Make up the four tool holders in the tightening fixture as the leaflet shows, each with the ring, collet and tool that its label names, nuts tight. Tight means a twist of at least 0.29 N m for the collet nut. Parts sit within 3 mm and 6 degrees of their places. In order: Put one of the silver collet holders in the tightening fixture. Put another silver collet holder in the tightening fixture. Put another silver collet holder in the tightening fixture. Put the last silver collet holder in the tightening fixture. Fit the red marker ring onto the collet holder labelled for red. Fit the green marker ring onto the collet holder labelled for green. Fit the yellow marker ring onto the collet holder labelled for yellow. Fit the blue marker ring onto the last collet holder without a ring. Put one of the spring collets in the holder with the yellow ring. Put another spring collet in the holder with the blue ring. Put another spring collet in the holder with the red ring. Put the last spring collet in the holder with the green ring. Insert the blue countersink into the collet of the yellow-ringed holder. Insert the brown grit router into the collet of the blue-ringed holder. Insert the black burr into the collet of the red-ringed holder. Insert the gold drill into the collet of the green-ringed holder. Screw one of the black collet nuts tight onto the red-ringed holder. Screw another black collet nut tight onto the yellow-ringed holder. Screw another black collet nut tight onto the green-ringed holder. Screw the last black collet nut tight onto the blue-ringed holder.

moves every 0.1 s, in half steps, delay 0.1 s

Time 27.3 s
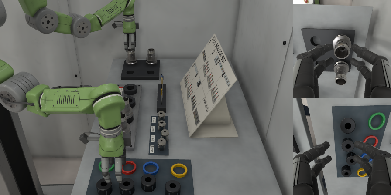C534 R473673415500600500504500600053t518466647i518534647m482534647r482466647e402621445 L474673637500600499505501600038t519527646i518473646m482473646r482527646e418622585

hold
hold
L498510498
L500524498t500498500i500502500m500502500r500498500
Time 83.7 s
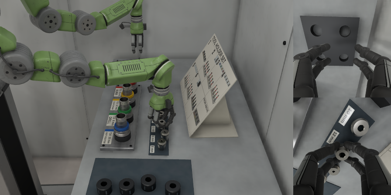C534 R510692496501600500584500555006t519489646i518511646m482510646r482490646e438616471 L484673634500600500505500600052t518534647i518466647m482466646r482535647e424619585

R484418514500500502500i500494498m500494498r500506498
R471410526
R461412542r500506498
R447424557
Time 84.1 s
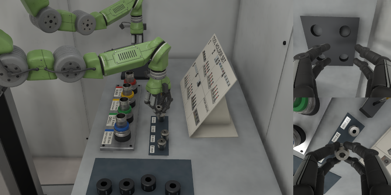C534 R506676500501600500584499555005t519489646i518511646m482510646r482490646e434612471 L484673634500600500505500600052t518534647i518466647m482466646r482535647e424618585

R438438567
R431456574
R428468578
R426476580
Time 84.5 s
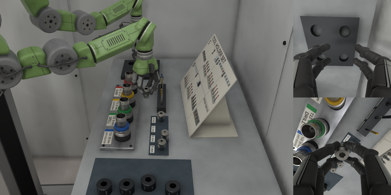C534 R494664515501600500584499555005t519489646i518511646m482510646r482490646e427607475 L484673634500600500505500600052t518534647i518466647m482466646r482535647e424618585

R428482580
R430488578
R437496571
R452508551
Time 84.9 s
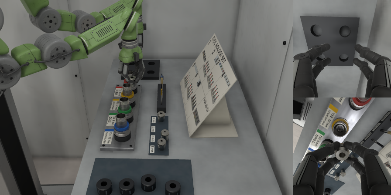C534 R479661532500600500584500555005t519489646i518511646m482510646r482490646e421605481 L484673634500600500505500600052t518534647i518466647m482466646r482535647e424618585

R470516530
R485512512
hold
hold
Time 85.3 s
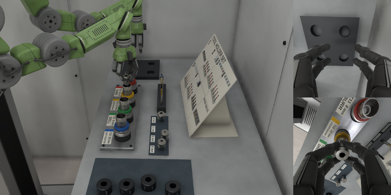C534 R474664538500600500584500555005t519489646i518511646m482510646r482490646e418605484 L484673634500600500505500600052t518534647i518466647m482466646r482535647e424619585

hold
R496510499
R496524499
R498530498
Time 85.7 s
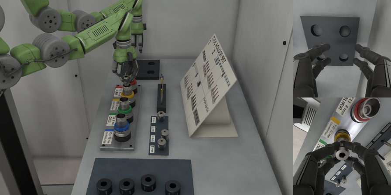C534 R474665538500600500584500555005t519489646i518511646m482510646r482490646e418606484 L484673634500600500505500600052t518534647i518466647m482466646r482535647e424619585

R500528498t500503499i500495498m500496498r500504498
R498518498t500501499i500498499m500498499r500502499
R497508496t500499500i500501500m500501500r500499500
Rt500499500i500502500m500502500r500499500
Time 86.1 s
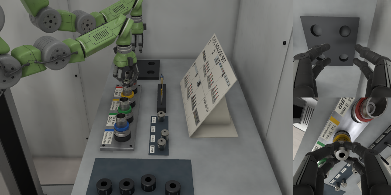C534 R474670538500600500584500555006t519489646i518510645m482510645r482490645e418608484 L484673634500600500505500600052t518534647i518466647m482466646r482535647e424618585

Rt500498500i500503500m500503500r500498500
Rt500498500i500504501m500503501r500497501
Rt500494500i500507501m500508501r500492501
Rt500491500i500513501m500514501r500486501
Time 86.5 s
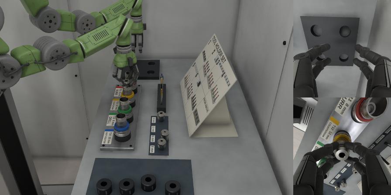C534 R474670538500600500584500555012t519485646i518513645m482512645r482489645e418608484 L483673634500600500505500600052t518534647i518466647m482466646r482535647e424618585

Ri500515502m500515502r500484502
Ri500508501m500509501r500484502
R496490499i500501500m500502500r500494501
R496470499t500499501i500498500m500498500r500501500
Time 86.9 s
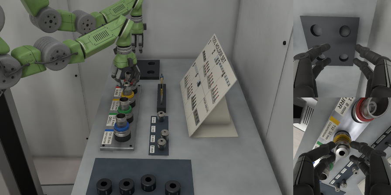C534 R474671538500600500584500555031t519478646i518525647m482525647r482473647e418608484 L484673634500600500505500600052t518534647i518466647m482466646r482535647e424619585

R501462494502498500500r500504500
R509464489500494500500
R527478476500488500500r500502500
R551498459500482500500
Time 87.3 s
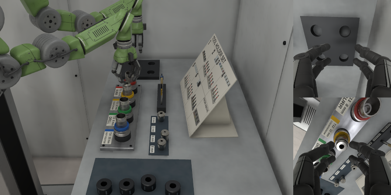C534 R477663536500600500581500559030t519477647i518523647m482523647r482476647e419605484 L483673634500600500505500600052t518534647i518466647m482466646r482535647e424619585

R573516444500474500500
R586528434500468500500
R591538429500464498500
R591548429500464498500
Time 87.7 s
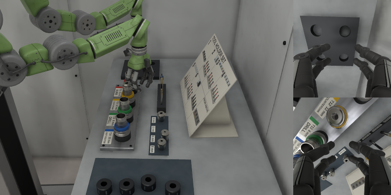C534 R492668525499600500569501573030t519477647i518523647m482523647r482477647e426606482 L484673634500600500505500600052t518534647i518466647m482466646r482535647e424619585

R580556437500468498500
R566566447502474498500
R545568462501482496500i500499500r500501500
R523558479501490496500
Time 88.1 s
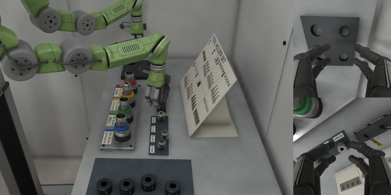C534 R508681513498600500552501586030t519477647i518523647m482523647r482477647e438609479 L484673634500600500505500600052t518534647i518466647m482466646r482535647e424619585

R507538493
R500516498
hold
R498498498500500498500
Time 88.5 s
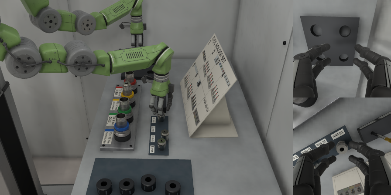C534 R510688511500600501549500587029t519477647i518522647m482523647r482478646e441611479 L484673634500600500505500600052t518534647i518466647m482466646r482535647e424619585

hold
hold
R498508498
R496520497
R496528497
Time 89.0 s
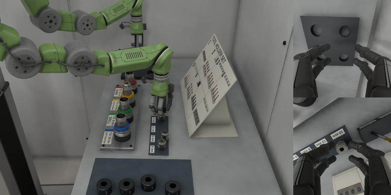C534 R510689511500600500549500587029t519477647i518522647m482523647r482478646e441611479 L484673634500600500505500600052t518534647i518466647m482466646r482535647e424619585

R498526498t499504500i500497500m500497500r500503500
R498516498t499509500i500492500m500492500r500508500
R498506498t500510500i500491500m500491500r500509500
Rt500504498i500494498m500494498r500506498
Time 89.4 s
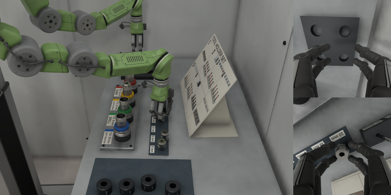C534 R510694511500600500549500587023t518481647i518520647m482520647r482480647e442612479 L484673634500600500505500600052t518534647i518466647m482466646r482535647e424619585

Rt500502500i500498500m500498500r500501500
Ri500496500m500496500r500504500
Rt500504499i500496499m500497499r500504499
Rm500496499
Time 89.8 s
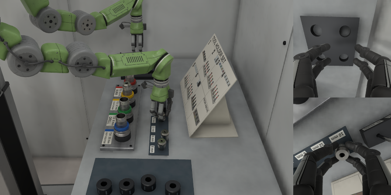C534 R510694511500600500549500587012t518486647i518514646m482514646r482486646e442612479 L484673634500600500505500600052t518534647i518466647m482466646r482535647e424619585

Rt500505498i500495498m500496498r500504498
Rt500503499i500496499r500503499
Rm500496499
Rt500503499i500496499m500496499r500503499
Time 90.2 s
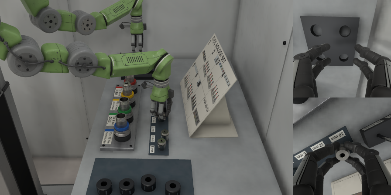C534 R510694511500600500549500587007t518489646i518511646m482512645r482489645e442612479 L484673634500600500505500600052t518534647i518466647m482466646r482535647e424619585

hold
hold
hold
R496478497i500496498r500504499
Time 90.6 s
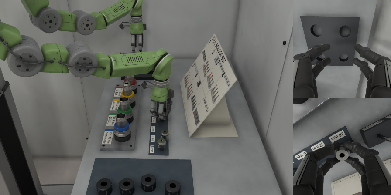C534 R510694511500600500549500587006t519489646i518511646m482511646r482489645e442612479 L484673634500600500505500600052t518534647i518466647m482466646r482535647e424619585

R493456495
R489428491500500500500t500504499i500495498m500496498
R480410485i500495498m500495498r500505498
R464402473i500494498m500494498e465496480
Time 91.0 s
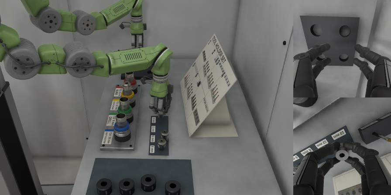C534 R509684510501600500549499587006t519489646i518511645m482511645r482490645e438610477 L484673634500600500505500600052t518534647i518466647m482466646r482535647e424619585

R446408461t499504498r500505498
R430424447
R419442438
R410460433
